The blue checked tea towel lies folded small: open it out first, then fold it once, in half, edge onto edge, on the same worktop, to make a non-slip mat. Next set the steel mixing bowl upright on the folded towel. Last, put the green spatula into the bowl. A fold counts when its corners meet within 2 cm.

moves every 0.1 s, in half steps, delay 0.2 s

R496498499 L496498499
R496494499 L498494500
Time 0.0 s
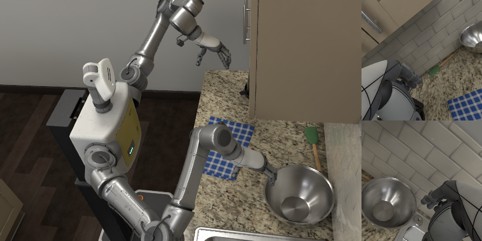C548 R529771421500600500598500481103t509490633i525612635m507613635r489613631e455767368 L505757550500600500402500519104t509510633i525388635m506387635r489387631e461736634

R498480500e502484502 L498480500e504484499
R498464500e504468503 L496464499e504466499
R496450499e504454503 L496450499e505454497
R496446499e504452503 L496446499e505454495
R496450499e504456503 L496450499e505458497
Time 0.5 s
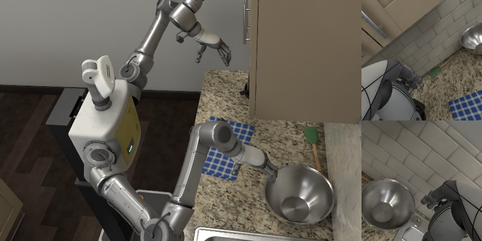C548 R529765421500600500598500481103t509490633i525612635m507613635r489613631e455761369 L505750550500600500402500519104t509510633i525388635m506387635r489387631e461730634

R498456500e504460503 L496456499e505460497
R498460500e502464502 L498460500e504462499
R498458500e502462502 L498460500e504462499
R496462499e502464500 L496462499e504462499
R496474499e500470498 L496472499e502464500
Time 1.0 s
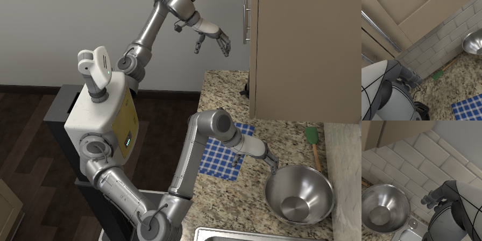C548 R530753421500600500598500481103t509490633i525612635m507613635r489613631e455750369 L505739550500600500402500519104t509510633i525388635m506387635r489387631e461720634

hold
hold
R498500500
hold
hold
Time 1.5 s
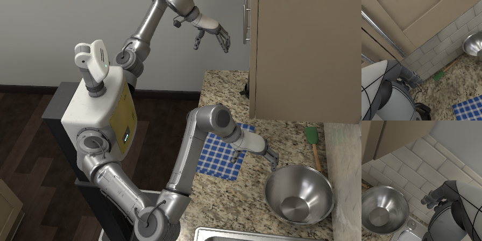C548 R529750421500600500598500481103t509490633i525612635m507613635r489613631e454746368 L505736550500600500402500519104t509510633i525388635m506387635r489387631e461715634

hold
Li498500500m499513500r500505501
Li495500500m499542489r499529498
Li493500500m499560463r499563474
Li494500500m501548448r501561447
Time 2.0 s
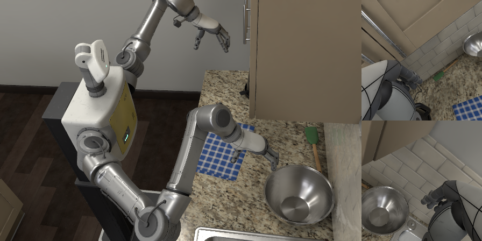C548 R529750421500600500598500481103t509490633i525612635m507613635r489613631e454746368 L505735550500600500402500519097t509510633i523388635m506405634r488397632e461715634

Lm501522459r505533448
Lm501505482r502506470
Lm500500495r500502491
Lm500500498r500501495
hold
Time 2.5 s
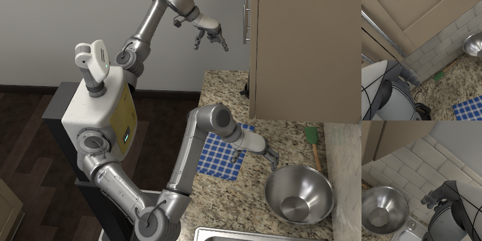C548 R529750421500600500598500481103t509490633i525612635m507613635r489613631e454746368 L505735550500600500402500519073t509510633i517388634m506453582r489456576e461715634

hold
Lr500500499
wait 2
Ri499500500m500493500r500499500
Ri496500500m499472494r499479500
Ri493500500m499446474r499445485
Ri493500499m500445451r500437458
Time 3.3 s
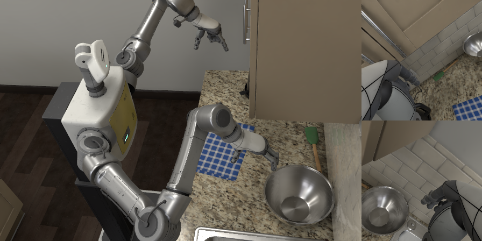C548 R529750421500600500598500481103t509490633i524612635m506608635r489612631e454746368 L505735550500600500402500519073t509510633i517388634m506453580r489457572e461715634

Rm501467458r501456444
Ri498502499r502485458
Rm501498492r501498481
Rm500499494r501500494
Rr500500498
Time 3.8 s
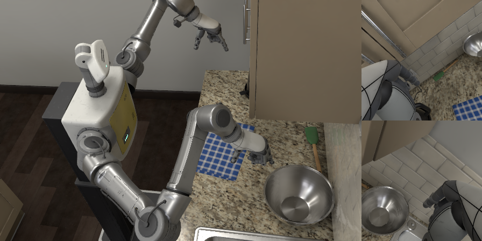C548 R529750421500600500598500481072t509490633i517609635m507548586r489543575e454746368 L505735550500600500402500519073t509510633i517388634m506453580r489457572e461715634

hold
hold
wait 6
R494510499t501505501i500498501e493498495 L492524480t501495501i500507501
R490522498t501508501i499495500e480488486 L488552459t501492501i499511501
R487532495t502510500i500492500e479500484 L486572440500502498500t502490501i500512501
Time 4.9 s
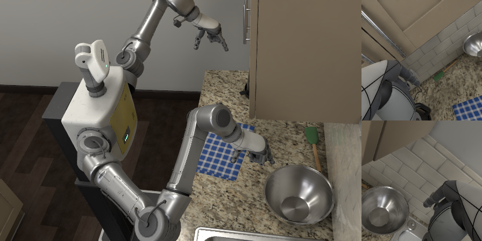C548 R529750421500600500598500481072t509490633i517609635m507547580r489543572e454746368 L505736550500600500402500519073t509510633i517388634m506453580r489457572e462715634

R485538493t502510500i500491500e481516484 L485580434t502490500i500511500
R485546495t502510500i500490500 L483586431500504500500t502491500i500510500
R485546495t502510500i500490500 L483586431t502491500i500511500
R484548497t502511500i500489500 L483586431t502491500i500511500
R482548496t502511500i500490500 L483586433498502498500t502490500i500511500
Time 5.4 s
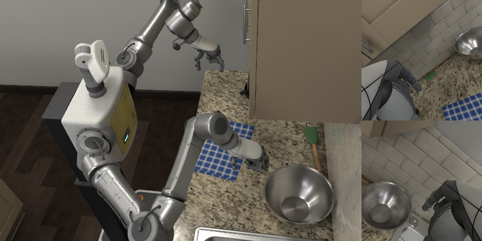C548 R527760421500600500598500481049t511506634i516596636m507547580r489543572e448749364 L502756534500600500402500521048t511495634i516407635m506453580r489457572e476718624

R482548496t502510500i500489500 L483586433t502491500i500511500e575524429
R482548496t502509500i500489500 L481586433t502491500i500507500e575528419
R482548496t501508500i500494500 L481586433500502500500t501492500i499505500e573534411
R482550496500502500500t501507500i500494499 L483586433500504500500t501492500i499504500
R484548499t499500500i500493499r500500499 L485584434t500499499i500505499
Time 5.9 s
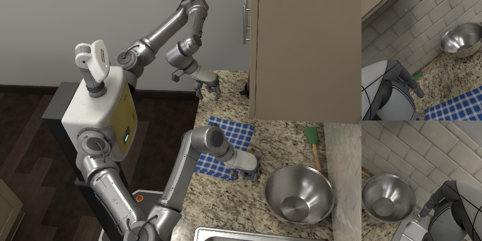C548 R523773420500600500598500481025t514521634i516579636m507547580r489543572e443756360 L498779517501600500402501522026t513480634i517422635m506453580r489457572e496724604

R484548499t500513497i502479495m500500497r500500497 L484586436498502498500t501485496i503519495m500500498r500500498
R484548499t500500501i500499500m500501500r500501500 L480588437498502498500t500499500i500501500m500499500r500500499
R482548496t500504499i500499500r500500501 L477588442498502498500i499497501m500500501r500500501
R482548498t499496501i498510502m500500502 L469592451t500491498i500506498m500500499r500500499
R484548499i499505501e484540497 L462594464500502498500t500501501i499497501m500500501r500500501
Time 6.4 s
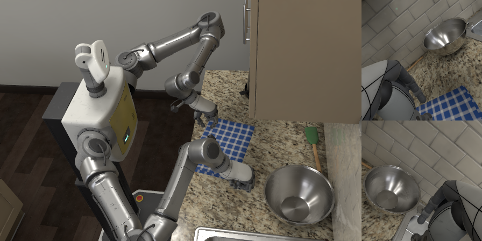C548 R519786419500600500598500480011t515529634i517567634m507547579r489544570e438763358 L494802499501600500403501524012t515471633i517432634m507453579r489457570e509739579

R484546499e486542499 L453596480
R484544501 L447594491t499506502i499491502m500500501r500500501e505568436
R485538501 L441594498498500500500e502540427
R488532500 L443588501e501526425
R490526500 L451574502e497516426
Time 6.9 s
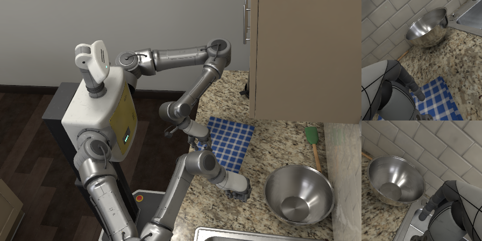C548 R516799418500600500598500480017t515527634i516574635m507547581r489543571e434772357 L483827492502600500403502525016t515472634i516427636m507453580r489457571e512757559

R492522500 L463556503e495506436
L479530504e496496460
R497502504
hold
hold
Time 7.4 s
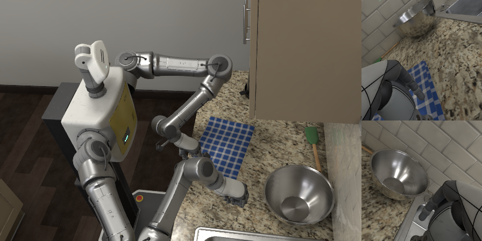C548 R514804417500600500598500480017t515527634i516574635m507547581r489543571e432774356 L474842492502600499403502525017t515473634i516426635m507453580r489457571e511759545

hold
hold
R498496502
R497496504 L497498504
hold
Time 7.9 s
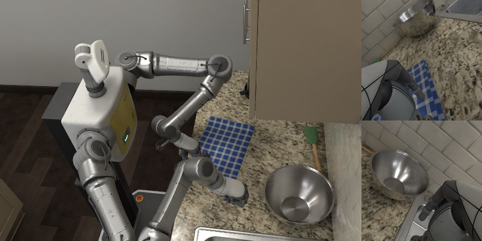C548 R514805417500600500598500480017t515527634i516574635m507547581r489543571e431774356 L474842492502600500403502525017t515473634i516426635m507453580r489457571e511759545

R497496504
hold
hold
L504516509
L511536516
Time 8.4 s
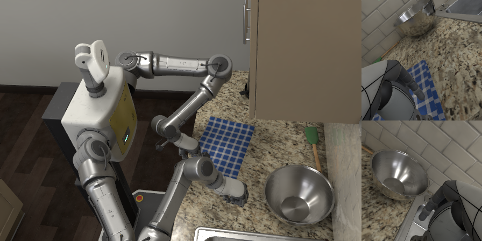C548 R514804417500600500598500480017t515527634i516574635m507547581r489543571e431774356 L474842492502600500403502525017t515473634i516426635m507453580r489457571e511759545

L509542516
L506536511
L501528504
L497524504
L496514501
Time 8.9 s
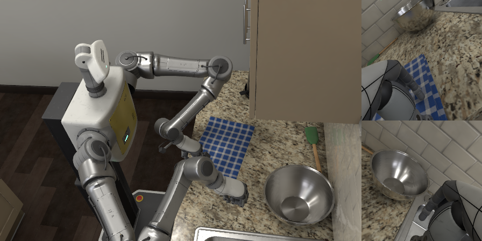C548 R514804417500600500598500480017t515527634i516574635m507547581r489543571e431774356 L476850495502600500403502525017t515473634i516426635m507453580r489457571e511764548

hold
Lt500501500
Li500501500
L500504502t500498500i500502500
Lt501496500i500505500
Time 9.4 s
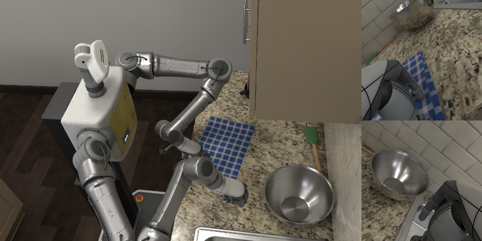C548 R514804417500600500598500480017t515527634i516574635m507547581r489543571e431774356 L476852495502600500403502525017t515472634i516425635m507453580r489457571e511765548

L498502502i500505500
Lt501496500i500506500
Lt501496500i501507500
L499502504i501507499
Lt501496500i501508499
Lt501495500i501507499
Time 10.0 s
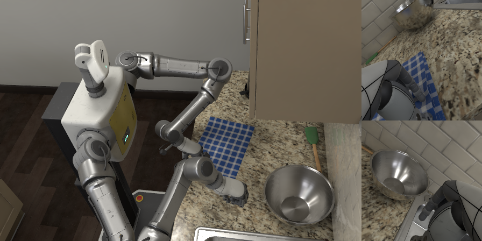C548 R514804417500600500598500480017t515527634i516574635m507547581r489543571e431774356 L476852494502600500403502525010t515469634i516431636m507453580r489457571e511765548

hold
Lt501494500i500505500
Lt501493500i500505500
L500502502t500498500i500506500
Lt500499499i501507499
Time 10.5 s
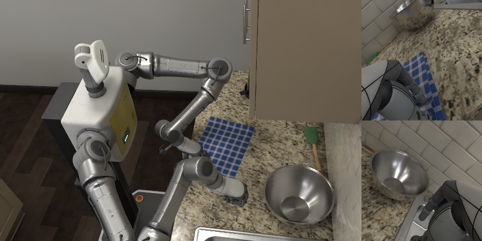C548 R514804417500600500598500480017t515527634i516574635m507547581r489543571e432774356 L476852495502600500403502525005t516466635i517437636m507453580r489457571e511765548

Li501507499
Li501507498
Li501506498
R497498504 Lt501494499i501504499
Lt501491498i501505498m500500497r500500497
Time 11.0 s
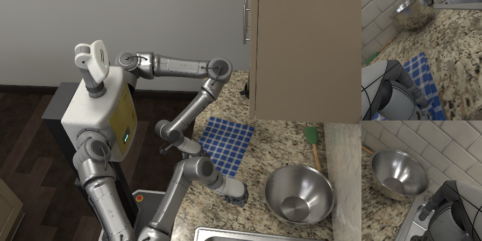C548 R514804417500600500598500480017t515527634i516574635m507547581r489543571e432774356 L476852495502600500403502525002t516467635i518445636m507453580r489457571e511765548

Lt501491498
Lt501492498m500500496r500500497
Lm500500497r500500497
L500498502t500495499m500500497r500500497
L502482502t500496499i500503499m500500497r500499497
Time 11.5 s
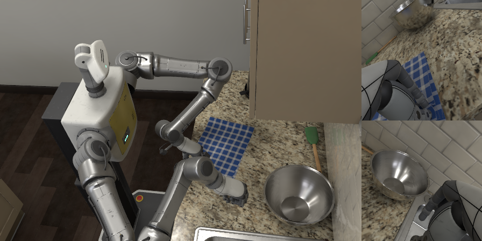C548 R514804417500600500598500480017t515527634i516574635m507547581r489543571e432774356 L476852495502600500403502525000t516463634i518446635m507453576r489457568e511765548

L505464505
L511454508i500502500m500499500r500499500
L518452510t500498500m500500501r500500501
L537450518m500500502r500500502
L558452524
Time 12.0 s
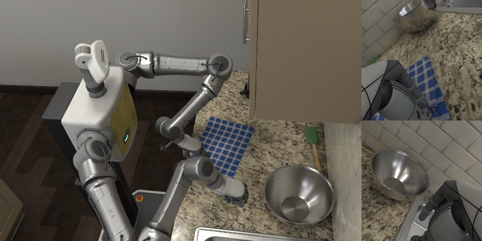C548 R514804417500600500598500480017t515527634i516574635m507547581r489543571e432774356 L478845495502600500403502525000t516463634i518446635m507453573r489456565e512757551

L577470532t500496499i500503499m500500502
L587494536r500500501
L585524535
L577544532
L560546526
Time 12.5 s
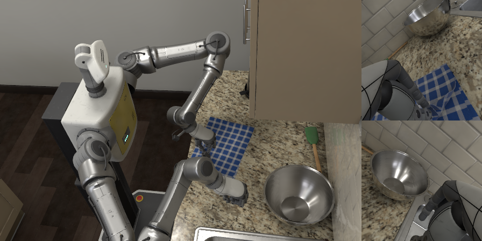C548 R514804418500600500598500480017t515527634i516574635m507547581r489543571e431774356 L496839502502600500403502525000t516463634i518446635m507453576r489456567e511744572

L545536519
L524520511
Lm500500501
hold
hold
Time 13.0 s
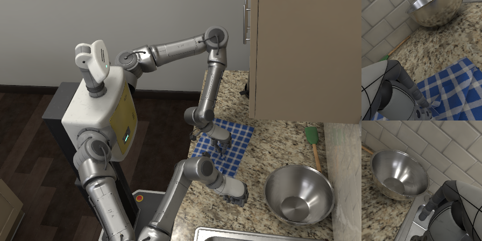C548 R514804418500600500598500480017t515527634i516574635m507547581r489543571e431774356 L508848506501600500403502525000t516463634i518446635m507453576r489456567e510747578

hold
Lr500500501
Lt500500499i500497501m500500501
Lt499506500i499488501m500500502r500501503
Lt499510500i498479501m500500503r500501503
Li498482500
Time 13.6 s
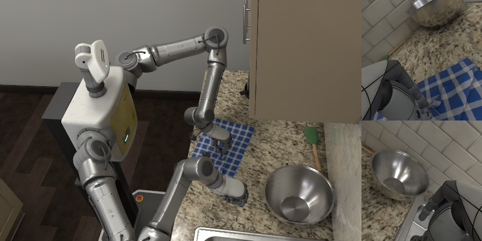C548 R514804418500600500598500480017t515527634i516574635m507547581r489543571e431774356 L508848506502600500403502525000t516464634i518443636m507453578r489456569e510747578

Li499490499
hold
hold
hold
hold
L498494502
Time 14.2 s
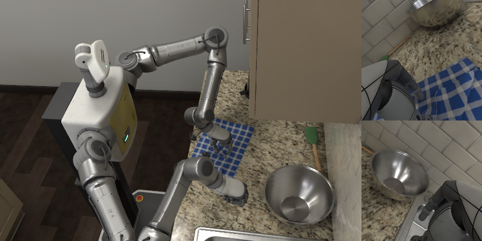C548 R514804418500600500598500480017t515527634i516574635m507547581r489543571e431774356 L508848506502600500403502525017t515473634i516426635m507453580r489457571e510747578

L498466502
L492438498
L467436489
L439456478
L415486465
L403508456
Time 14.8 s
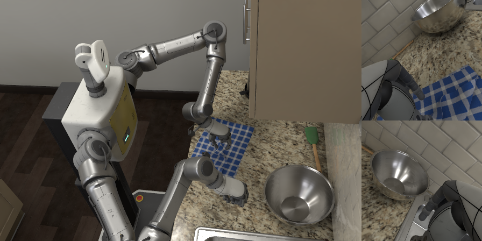C548 R514804418500600500598500480017t515527634i516574635m507547581r489543571e431774356 L504837505502600499403502525017t515473634i516426635m507453580r489457571e510740576

L397522455
L398526459
L415526467
L435524477
L465514489
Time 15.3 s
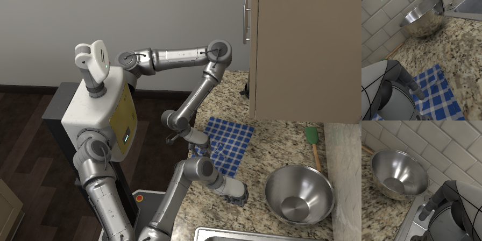C548 R514804417500600500598500480017t515527634i516574635m507547581r489543571e432774356 L480840494502600499403502525017t515473634i516426635m507453580r489457571e512755550

L486506499
L497500504
hold
L499500504
L498516508
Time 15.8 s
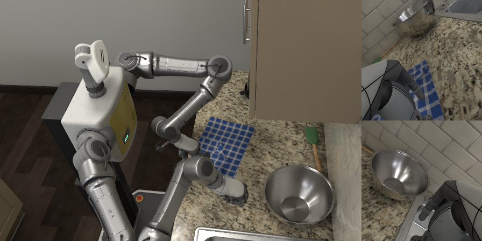C548 R514804418500600500598500480017t515527634i516574635m507547581r489543571e432774356 L474843492502600500403502525017t515473634i516426635m507453580r489457571e511759544

L499530514
L499534514
L500530510
L499526506
R498498502 L497522504
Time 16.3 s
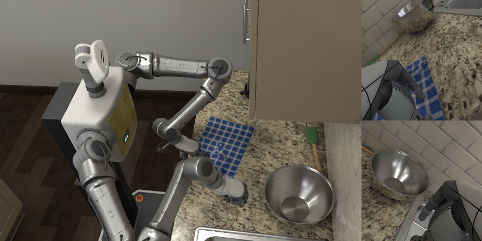C548 R514804417500600500598500480017t515527634i516574635m507547581r489543571e432774356 L474849494502600500403502525017t515473634i516426635m507453580r489457571e511764546

L498512502
hold
hold
Lt500501500
Lt500499500i500501500
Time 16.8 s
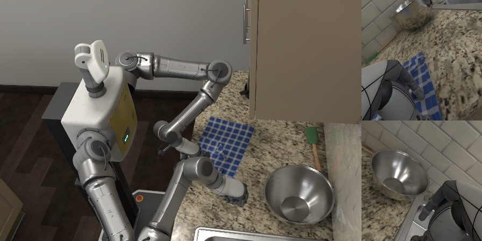C548 R514804417500600500598500480017t515527634i516574635m507547581r489543571e431774356 L474853494502600500403502525017t515472634i516426635m507453580r489457571e511766546

Lt501496500i500505500
hold
Lt501496500i500505500
Lt500496500i500506500
Li500506500
Lt501496500i501507500
Lt501495500i501508499
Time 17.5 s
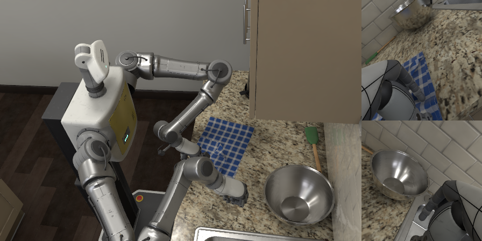C548 R514804417500600500598500480017t515527634i516574635m507547581r489543571e432774356 L474852494502600500403502525011t515468634i516430636m507453580r489457571e511766546

Li501509499
Lt501495500i501508499
Lt501494500i501507500
Lt501494500i501505500
Lt501492499i500502499
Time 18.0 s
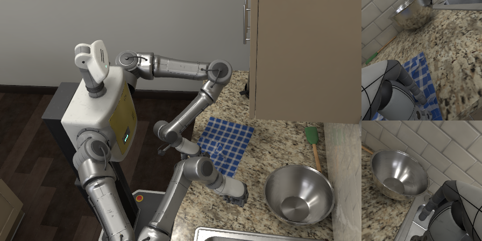C548 R514804417500600500598500480017t515527634i516574635m507547581r489543571e432774356 L474852494502600500403502525004t516465635i517437636m507453580r489457571e511766546

Lt501492499
Lt501492499
Lt501496499i501506499
Lt501492497i502511497m500500498r500500498
Lt501492497i502512497m500500496r500500497
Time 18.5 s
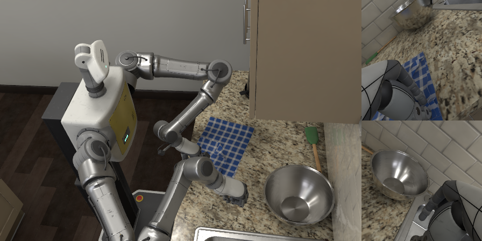C548 R514804417500600500598500480017t515527634i516574635m507547581r489543571e432774356 L474852494502600500403502525000t517460635i517437636m507453580r489457571e511766546

Lr500500497
Lt501492498m500500497r500500497
Lt501492498m500500497r500500497
Lt501492498m500500497
Lt501492498m500500497r500499498
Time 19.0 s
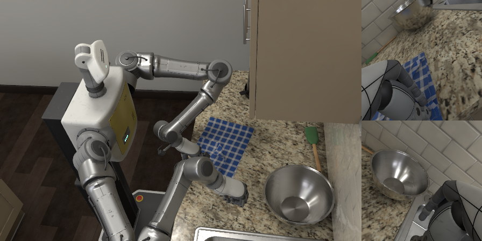C548 R514804417500600500598500480017t515527634i516574635m507547581r489543571e432774356 L474852494502600500403502525000t517460635i517440636m507453576r489457567e511766546

Lr500499498
hold
Lr500499499
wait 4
L505486505t501493498i501508498
L513470507t501494498i501507498r500500501
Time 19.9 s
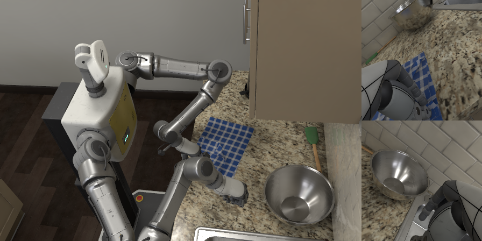C548 R514804417500600500598500480017t515527634i516574635m507547581r489543571e432774356 L474852494502600499403502525000t517460635i517440636m507453572r489455564e511766546

L517460507m500500501
L517458507m500500502r500501502
L515460509i501504499r500501502
L513466509t501495499m500500502
L507478505m500500502r500500502
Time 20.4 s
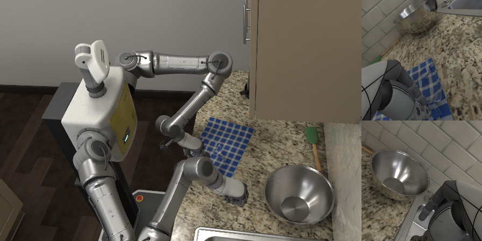C548 R514804417500600500598500480017t515527634i516574635m507547581r489543571e431774356 L478843495502600500403502525000t517459635i518442636m507453574r489456566e512756551

Lt500496499
L500498502
Lm500500501
hold
hold
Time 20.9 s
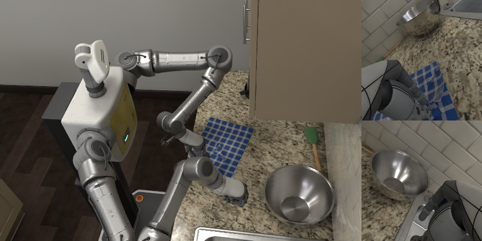C548 R514804417500600500598500480017t515527634i516574635m507547581r489543571e431774356 L480841496502600500403502525000t517459635i518442636m507453576r489456567e512753552

L482518496
L471536492
L469542494
L476538495
L485534501
L493528505r500500501
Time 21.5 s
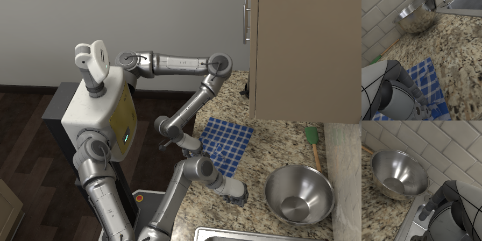C548 R514804417500600500598500480017t515527634i516574635m507547581r489543571e431774356 L475848494502600500403502525000t517459635i518442636m507453576r489456567e511762546

L495516503
hold
hold
hold
Lt500498499i500502499m500500501
